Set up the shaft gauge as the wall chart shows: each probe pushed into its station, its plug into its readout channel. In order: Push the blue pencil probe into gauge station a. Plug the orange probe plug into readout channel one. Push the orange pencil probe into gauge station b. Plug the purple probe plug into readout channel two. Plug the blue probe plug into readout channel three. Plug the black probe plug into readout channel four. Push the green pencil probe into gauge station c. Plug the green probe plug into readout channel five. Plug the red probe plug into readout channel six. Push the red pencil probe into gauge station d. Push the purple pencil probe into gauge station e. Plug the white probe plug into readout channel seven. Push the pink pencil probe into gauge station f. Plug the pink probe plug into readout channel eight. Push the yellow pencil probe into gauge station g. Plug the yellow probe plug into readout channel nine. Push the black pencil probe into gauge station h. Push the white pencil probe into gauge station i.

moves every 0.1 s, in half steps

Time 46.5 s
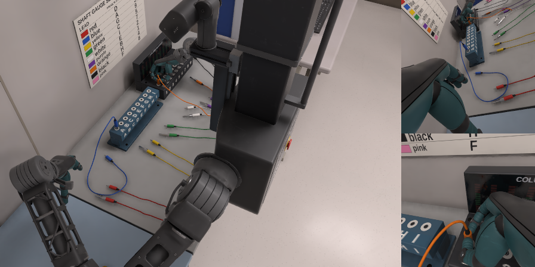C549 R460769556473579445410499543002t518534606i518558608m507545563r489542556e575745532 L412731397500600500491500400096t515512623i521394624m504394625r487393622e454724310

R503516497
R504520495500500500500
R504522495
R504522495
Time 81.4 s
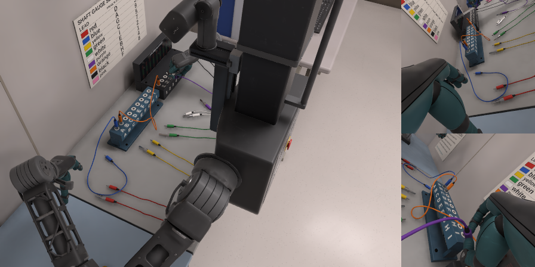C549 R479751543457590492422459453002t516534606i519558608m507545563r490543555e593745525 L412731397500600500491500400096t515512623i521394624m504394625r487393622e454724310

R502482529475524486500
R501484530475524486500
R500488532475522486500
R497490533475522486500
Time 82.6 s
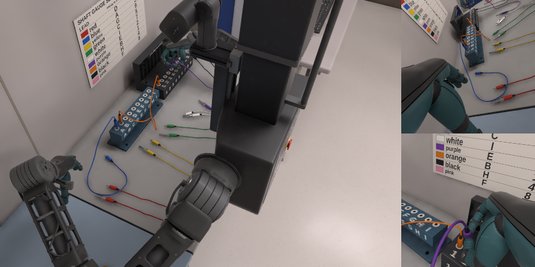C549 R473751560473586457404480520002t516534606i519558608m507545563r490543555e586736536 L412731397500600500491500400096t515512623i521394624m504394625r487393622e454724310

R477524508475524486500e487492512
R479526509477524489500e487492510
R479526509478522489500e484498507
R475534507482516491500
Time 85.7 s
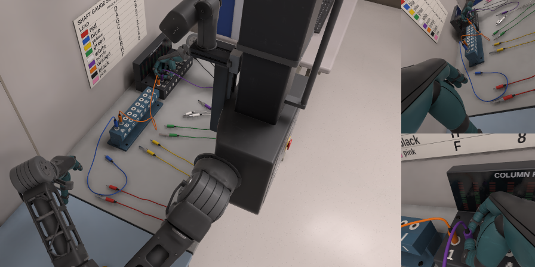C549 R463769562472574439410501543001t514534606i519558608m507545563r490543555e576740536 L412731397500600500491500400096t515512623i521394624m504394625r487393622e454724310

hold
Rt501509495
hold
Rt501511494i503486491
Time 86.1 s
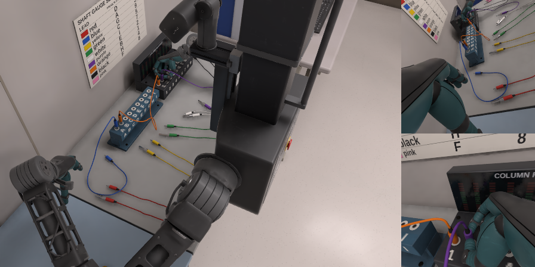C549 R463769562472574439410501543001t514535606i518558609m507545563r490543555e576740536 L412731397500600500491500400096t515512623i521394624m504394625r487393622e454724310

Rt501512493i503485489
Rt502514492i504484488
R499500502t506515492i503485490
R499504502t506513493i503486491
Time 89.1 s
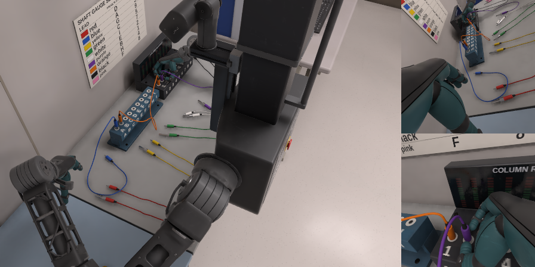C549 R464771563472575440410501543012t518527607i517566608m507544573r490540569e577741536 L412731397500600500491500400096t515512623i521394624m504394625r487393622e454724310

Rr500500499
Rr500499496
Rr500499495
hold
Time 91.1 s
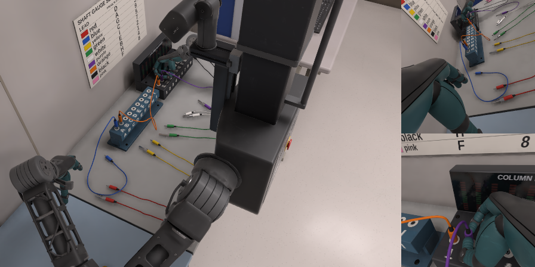C549 R463770562473579445410499543001t518535606i518558608m507544568r490540560e578740536 L412731397500600500491500400096t515512623i521394624m504394625r487393622e454724310

R500506500
R503510499m500500497r500501498
R503516499
R503520497
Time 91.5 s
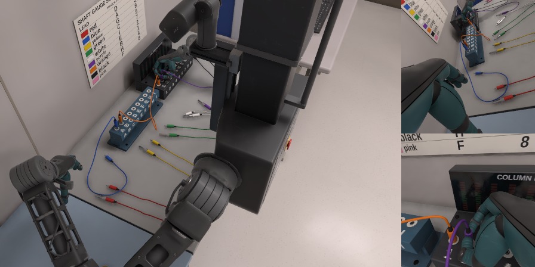C549 R463770563473579445410499543001t519535606i518558608m507544564r490541557e577740536 L412731397500600500491500400096t515512623i521394624m504394625r487393622e454724310

R505522498m500501498r500501499
R506524496
R504520495
hold
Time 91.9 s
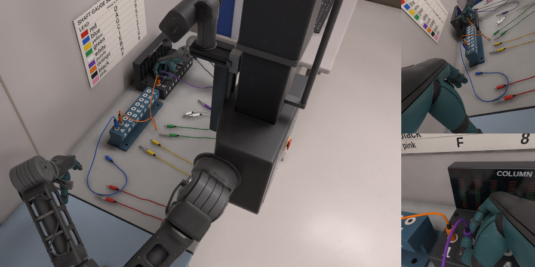C549 R463771563472579445410498543002t520534606i518558607m507545563r490542556e577740536 L411731397500600500491500400096t515512623i521394624m504394625r487393622e454724310

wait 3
R504516495
Rt499512494i502488494r500501500
Rt500504498i501496498r500501500
Rt500499500i500501500r500499500
R504514495t500496500i500503500r500499500
Rt499495500i499505500
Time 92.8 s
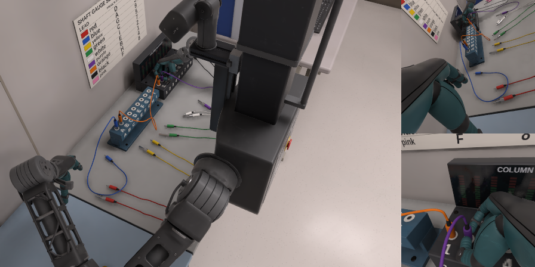C549 R464773563473579445410499543004t521533605i518560607m507545563r490542556e577741536 L412731397500600500491500400096t515512623i521394624m504394625r487393622e454724310

Rt498495501i499507500m500499505r500499504
Rm500499506r500499505
Rt498499501m500500506r500499510
R501500503i500500501m499500506r500500509
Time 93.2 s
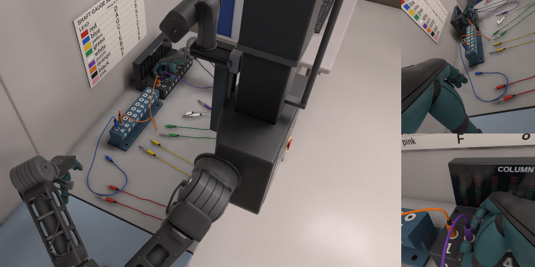C549 R464773562473579445410499543012t519528606i517567607m507544568r490540561e578741536 L412731397500600500491500400096t515512623i521394624m504394625r487393622e454724310

R506490513t499500500m499500505r500500508
R513476527m500500504r500501505
R523454535500502500500r500500501
R532436532501506498500m500500501r500500498
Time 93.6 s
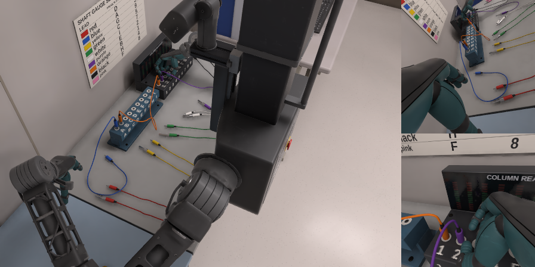C549 R467767567473579445410499544011t518528606i517566608m506544574r490541569e579738537 L412731397500600500491500400096t515512623i521394624m504394625r487393622e454724310

R543422515501514492500r500500497
R546420499502522490500
R529448492503516493500
hold
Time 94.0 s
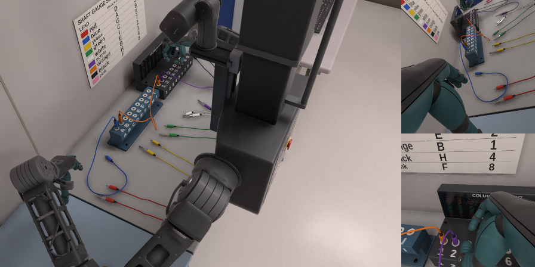C549 R475752568471582450416503554011t518528606i517566608m506544574r490541566e589730539 L412731397500600500491500400096t515512623i521394624m504394625r487393622e454724310

hold
hold
R513486505
R527470509
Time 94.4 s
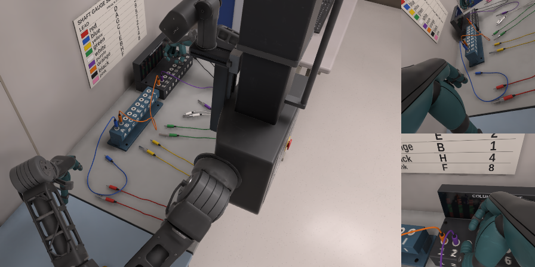C549 R476751569471582450416503554011t518528606i517566608m506544574r490541566e589729539 L412731397500600500491500400096t515512623i521394624m504394625r487393622e454724310

R539456511
R544448513
R547446512
R544448513498500499500
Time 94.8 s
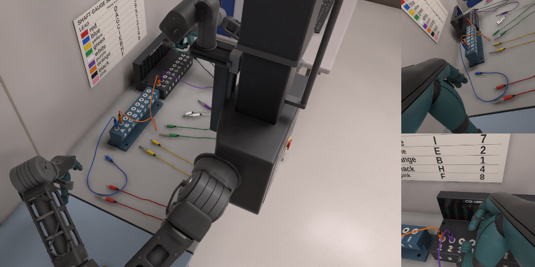C549 R485740571471582450416503554011t518528606i517566608m506544574r490541566e594728538 L412731397500600500491500400096t515512623i521394624m504394625r487393622e454724310

R537458510
R525468508
R514484503
hold
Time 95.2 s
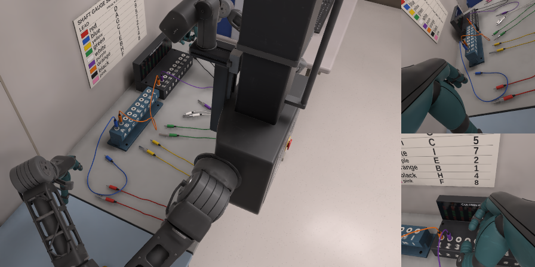C549 R491733573471581449416503554011t518528606i517566608m506544574r490541566e595728537 L412731397500600500491500400096t515512623i521394624m504394625r487393622e454724310

R500500500500500500500
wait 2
R498502499
R495508496500498500500
R492514493497494501500
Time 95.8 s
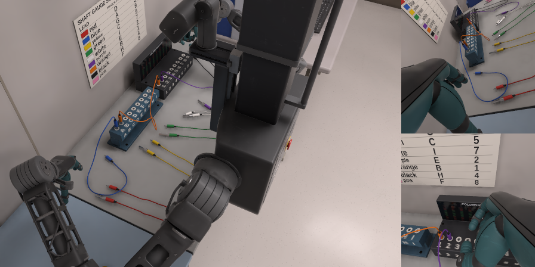C549 R491733573471581449416503554011t518528606i517566608m506544574r490541566e595728537 L412731397500600500491500400096t515512623i521394624m504394625r487393622e454724310

R487518489497492503500e488514497
R481522484496490505500e482522497
R474528479496486505500e477522497
R468534472496482505500e471524497
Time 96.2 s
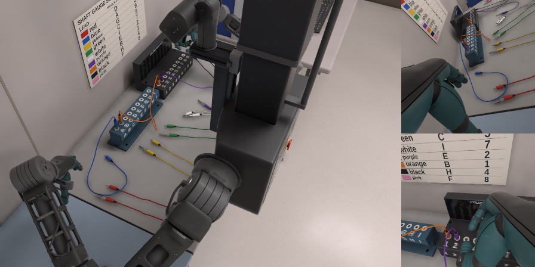C549 R487739569473579445411503546011t518528606i517566608m506544574r490541566e591731537 L412731397500600500491500400096t515512623i521394624m504394625r487393622e454724310

R462536466495480507500e467528496
R455538456494476509500e461530495
R446536446496472511500e454530497
R438536439497470514500e448530496
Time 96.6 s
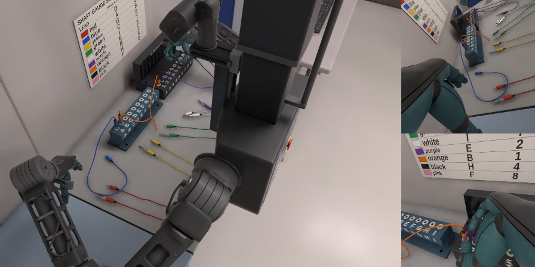C549 R477747559479575438404498529011t518528606i517566608m506544574r490541566e583737536 L412731397500600500491500400096t515512623i521394624m504394625r487393622e454724310

R431532430497468514500
R424528420499464514500
R420522410500460517500e424522496
R417516400503458520500e422514495
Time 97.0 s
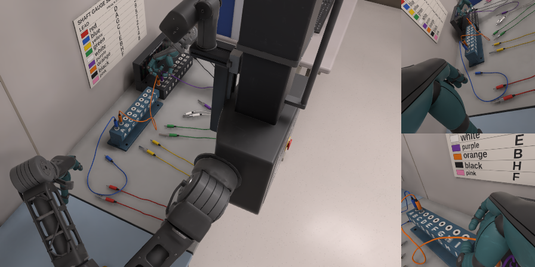C549 R463753544488573433401489506011t518528606i517566608m506544574r490541566e567743536 L412731397500600500491500400096t515512623i521394624m504394625r487393622e454724310

R418510392504456521500e416508495
R419504384504454521500e410502492
R423500381508454523500e408496493
R428494379510452523500e408486493
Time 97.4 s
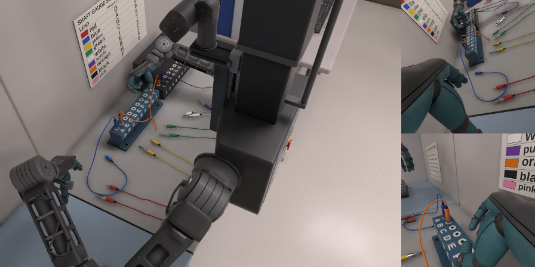C549 R446755520500574433408474472011t518528606i517566608m506544574r490541566e548744534 L412731397500600500491500400096t515512623i521394624m504394625r487393622e454724310

R436490380513452522500e407478491
R444488381515452523500e408470489
R453488386516452524500e413464487
R460490394519454523500e415458486
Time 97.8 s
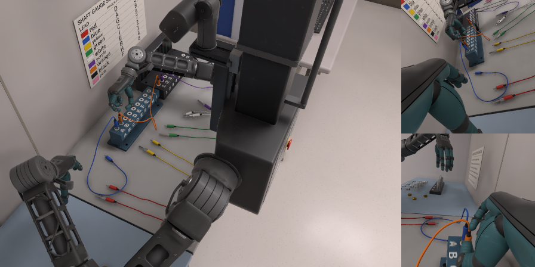C549 R432753494509582443430465438011t518528606i518566608m506544574r490541566e527737532 L412731397500600500491500400096t515512623i521394624m504394625r487393622e454724310

R466492402522456522500e420452485
R473496412522456522500e427448484
R478496426522458520500e434446482
R482496437523462518500e440444483
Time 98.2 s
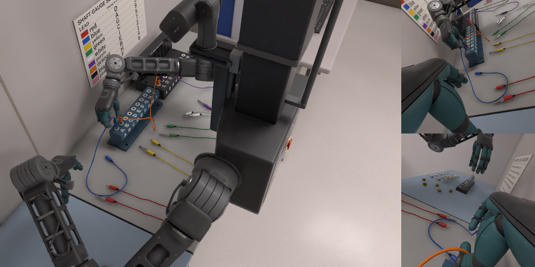C549 R425753474512593464465470411013t519526607i518566608m506544574r490541566e511726528 L412731397500600500491500400096t515512623i521394624m504394625r487393622e454724310

R481496439521464517500t498502499e445444480
R480494442521466517500t497504498e449444477
R482496454522470515500t495505498e453446477
R488502480522474511500t498502499e464448481
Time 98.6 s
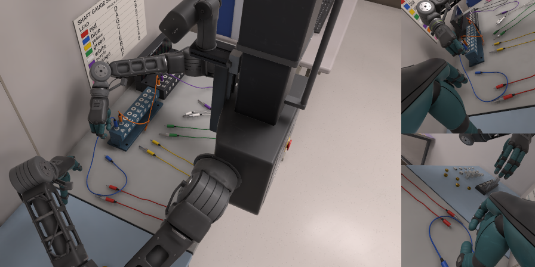C549 R421752463506598482491483402011t517528606i518566608m506544574r490541566e501714524 L411731396500600500491500400096t515512623i521394624m504394625r487393622e454724310

R493502495520478508500t500499500e471458482
R491500494516482509500e476466484
R491500494512484507500e483466489
R494500500510488506500e486470492
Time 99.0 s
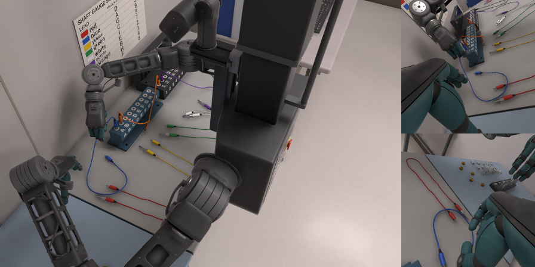C549 R419753462502600494505494400012t517528606i518566608m506544574r490541566e495706521 L412731397500600500491500400096t515512623i521394624m504394625r487393622e454724310

R497500503509492504500
R497500501506496502500
hold
hold
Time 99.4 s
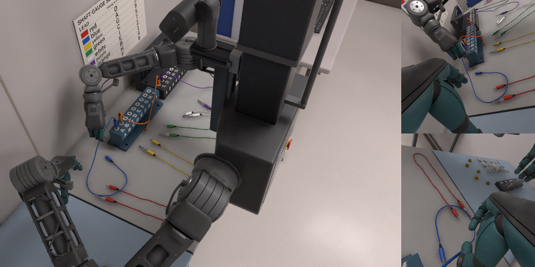C549 R418753463500600500511500401012t517528606i518566608m506544574r490541566e494703520 L412731397500600500491500400096t515512623i521394624m504394625r487393622e454724310

hold
R499500497500506500500
R497500497500516500500
R495500496500524500500
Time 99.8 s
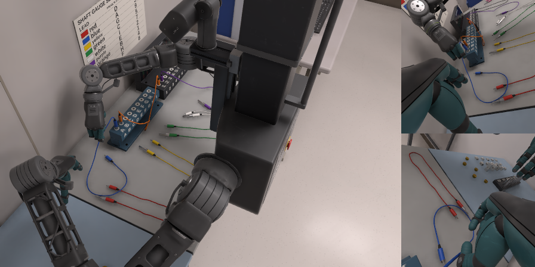C549 R418753462500600500505500400012t517528606i518566608m506544574r490541566e495704521 L412731397500600500491500400096t515512623i521394624m504394625r487393622e454724310

R493502497500528500500
R493502495500532500500e512496518
R492502493500536500500e517490522
R491502494501538503500
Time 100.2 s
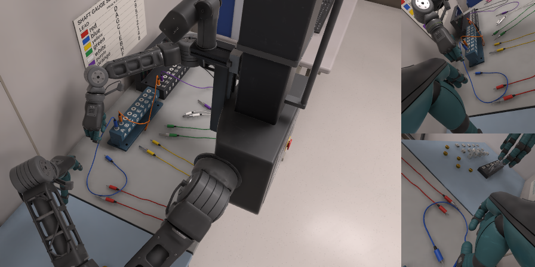C549 R416753461500600500481500402012t517527606i518566608m506544574r490541566e497703524 L412731397500600500491500400096t515512623i521394624m504394625r487393622e454724310

R491502494499538502500
R491504494500538500500
R494504493500536500500
R493506495499536502500
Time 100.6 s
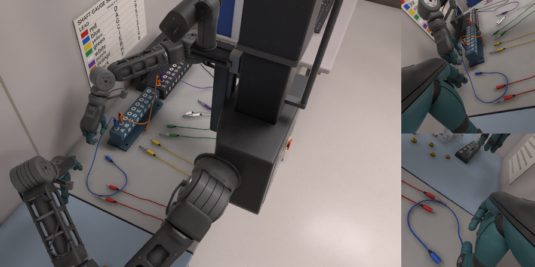C549 R415754460500600500454500411012t517527606i518566608m506544574r490541566e500701528 L412731397500600500491500400096t515512623i521394624m504394625r487393622e454724310

R493508495499538502500e506482511
R495508496500538500500
R495506496502538501500
R495508496502536501500
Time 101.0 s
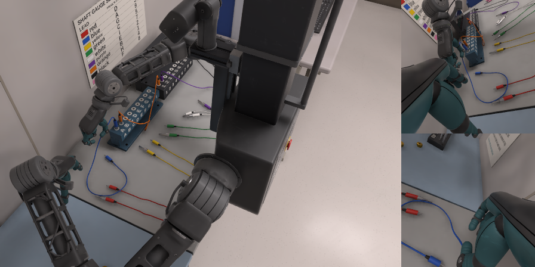C549 R413755459500600500433500425012t517527606i518566608m506544574r490541566e501698530 L412731397500600500491500400096t515512623i521394624m504394625r487393622e454724310

R495510496499536502500
R497510497499538502500
R499508497500538500500
R499510497500538500500
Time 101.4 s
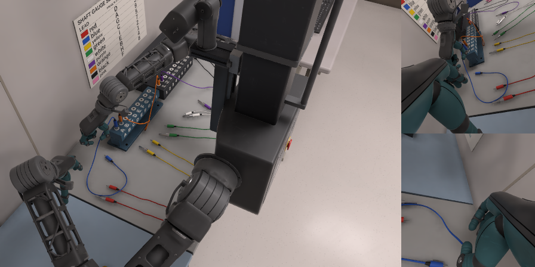C549 R413757458500600500414500450012t517527606i518566608m506544574r490541566e501696530 L412731397500600500491500400096t515512623i521394624m504394625r487393622e454724310

R499510497500538500500
R499510497500538500500
R499510497501538503500e491498490
R501510498501538503500
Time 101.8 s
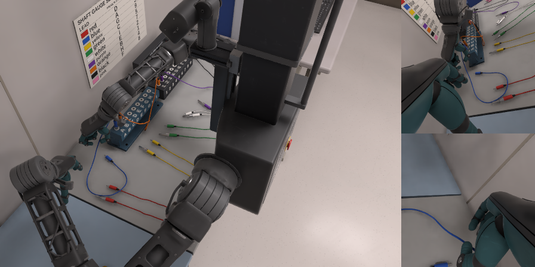C549 R413760458500600500403500476012t517527606i518566608m506544574r490541566e499696528 L412731397500600500491500400096t515512623i521394624m504394625r487393622e454724310

R501510498500536500500
R501510498500536500500
R501510498500538500500
R501510498500538500500
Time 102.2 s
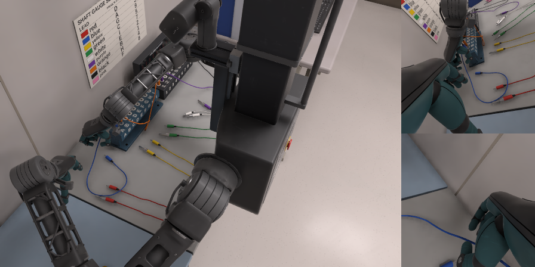C549 R413762457500600500400500504012t517527606i518566608m506544574r490541566e497698524 L412731397500600500491500400096t515512623i521394624m504394625r487393622e454724310

R500510500502538501500e485504479
R500510500502536501500e484504476
R500510500502536501500e483506474
R503510499499536502500e485508477
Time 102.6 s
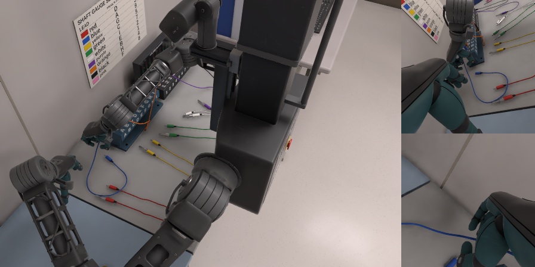C549 R413764457500600500404500529012t517527606i518566608m506544574r490541566e493699519 L412731397500600500491500400096t515512623i521394624m504394625r487393622e454724310

R501510498499538502500
R500510500500538500500
R501510498502536501500
R503510499502536501500
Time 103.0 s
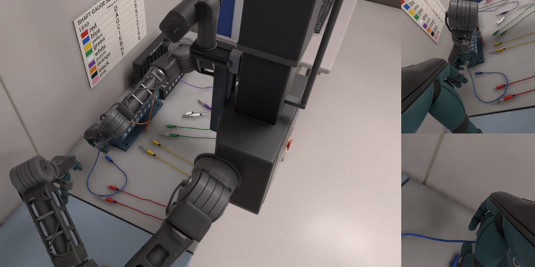C549 R413767457500600500418500558012t517527606i518566608m506544574r490541566e490702513 L412731397500600500491500400096t515512623i521394624m504394625r487393622e454724310

R503508499500536500500
R501508498500536500500e484506465
R501510498500538500500
R500510500502538501500
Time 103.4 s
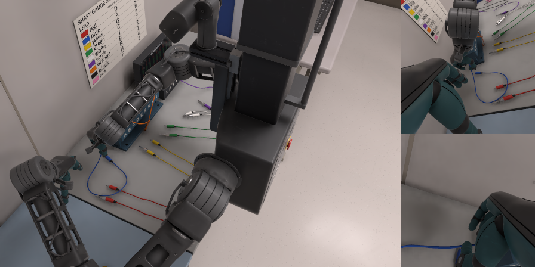C549 R414768457500600500435500576012t517527606i518566608m506544574r490541566e487705506 L412731397500600500491500400096t515512623i521394624m504394625r487393622e454724310

R500510500502536501500
R501510498500536500500
R501510498500536500500
R501510498500536500500
